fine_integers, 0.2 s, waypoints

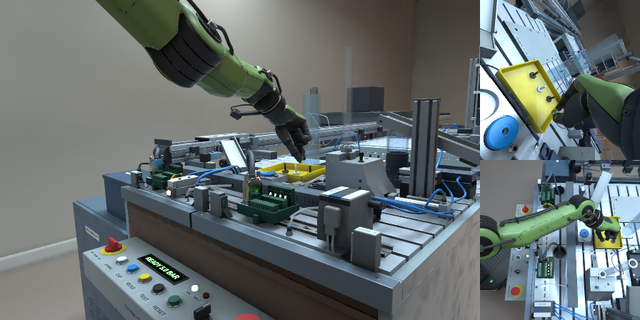R 528 -595 857, -14 -37 -92, 85 -52 8, 1, tips 15 35 124, 16 57 126, 7 45 64, -10 42 58. Camera -303 -473 980, 99 4 -15, 4 -100 -3
52830,-59519,85710,24957,13688,-4483,109,1522,3499,12407,1583,5706,12590,653,4510,6433,-996,4207,5762

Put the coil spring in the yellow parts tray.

54311,-59028,83330,23618,14878,-4153,75,1531,4267,12262,1672,4931,12348,651,4504,6412,-994,4210,5754
